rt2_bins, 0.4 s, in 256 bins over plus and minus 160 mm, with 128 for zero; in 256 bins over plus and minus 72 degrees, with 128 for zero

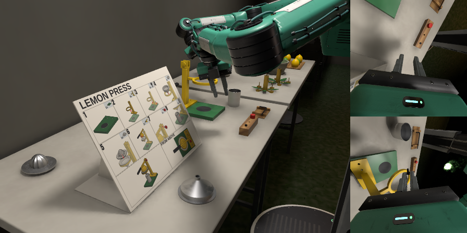R 564 -37 202, -67 22 -71, -74 -18 64, 9. L 429 229 171, -23 -24 -94, -94 -19 28, 28. Base. Camera 158 1221 500, 38 -84 -39, -91 -41 0

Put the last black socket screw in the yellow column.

0 170 119 98 148 114 157 254 91 105 91 107 113 74 190 128 128 128
